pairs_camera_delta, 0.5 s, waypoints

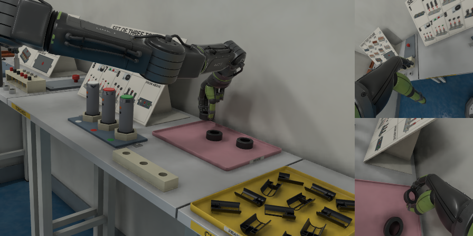R 93 -17 1267, -7 95 31, -24 -31 92, 41, tips 15 20 124, 24 75 125, 7 75 125, -9 40 59, -21 39 53. L -565 -212 1316, -6 95 30, -46 24 -85, 96, tips 15 12 123, 21 -106 124, 4 -106 125, -13 -107 122, -28 -104 102. Base. Camera 422, 7 -95 -31

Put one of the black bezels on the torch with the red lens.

R: position x=-84 y=-47 z=-59 rotation rx=+1.4 ry=-17.2 rz=-5.2 grip=-15 thumb thumb_x=+1 thumb_y=+17 thumb_z=-4 index index_x=-1 index_y=-8 index_z=-1 middle middle_x=+0 middle_y=-8 middle_z=-2 ring ring_x=-1 ring_y=+1 ring_z=-2 little little_x=+0 little_y=+1 little_z=-2 | L: position x=+0 y=+0 z=+0 rotation rx=+0.0 ry=-0.2 rz=+0.5 | base forward=+0 left=+0 turn_left=+0.0
